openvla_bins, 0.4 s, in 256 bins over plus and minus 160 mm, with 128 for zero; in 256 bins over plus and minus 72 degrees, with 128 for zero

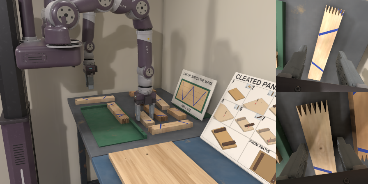R 32 119 1216, -1 96 28, 94 -9 33, 58. L -275 -36 1457, 0 96 28, -37 -26 89, 58. Base. Camera 477, 0 -96 -28

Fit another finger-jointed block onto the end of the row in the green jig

128 133 129 128 128 128 21 128 128 128 128 128 128 156 128 128 128
